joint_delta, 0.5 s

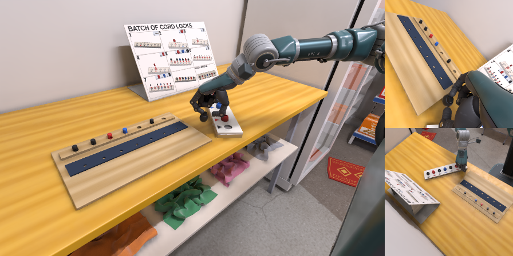R joints 114 73 -115 126 -105 49 -145, 479 -184 66, 1 6 -100, 91 42 3, 12, tips 17 29 106, 17 67 107, 6 44 70, -10 41 62, -21 39 56. Torso joints 530. Base. Camera 138 249 367, 57 -62 -53, -71 -70 4

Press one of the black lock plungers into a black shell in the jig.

R475256519383453508678499t500500501i500500501m501499503r500500504l501500503 T499 B500500500
